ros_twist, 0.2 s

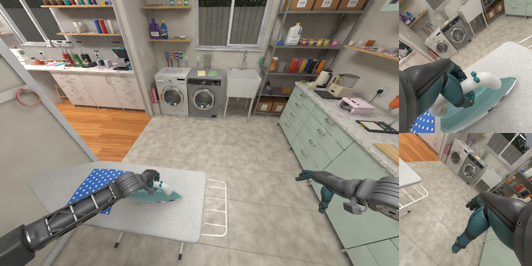R 427 -440 1170, 0 0 -100, 100 0 0, 96, tips 15 -12 123, 21 106 124, 4 106 125, -13 107 122. L 612 192 996, 0 -1 -100, -97 22 0, 45, tips 15 -16 124, 21 -76 125, 4 -77 125, -12 -77 122. Base. Head -6 41. Camera 244 -8 1665, 75 -7 -66, -10 -100 0

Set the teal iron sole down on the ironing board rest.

right_twist: {linear: {x: 0.000, y: 0.000, z: 0.000}, angular: {x: 0.00, y: 0.00, z: 0.00}}
right_gripper: {position: 0.096}
right_thumb: {thumb_x: 0.000, thumb_y: 0.000, thumb_z: 0.000}
right_index: {index_x: 0.000, index_y: 0.000, index_z: 0.000}
right_middle: {middle_x: 0.000, middle_y: 0.000, middle_z: 0.000}
right_ring: {ring_x: 0.000, ring_y: 0.000, ring_z: 0.000}
left_twist: {linear: {x: 0.000, y: 0.000, z: 0.000}, angular: {x: 0.00, y: 0.00, z: 0.00}}
left_gripper: {position: 0.038}
left_thumb: {thumb_x: 0.000, thumb_y: -0.008, thumb_z: 0.000}
left_index: {index_x: 0.000, index_y: 0.013, index_z: 0.000}
left_middle: {middle_x: 0.000, middle_y: 0.014, middle_z: 0.000}
left_ring: {ring_x: 0.000, ring_y: 0.013, ring_z: 0.000}
cmd_vel: {linear: {x: 0.000, y: 0.000}, angular: {z: 0.00}}
head: {pan: 0.00, tilt: 0.00}
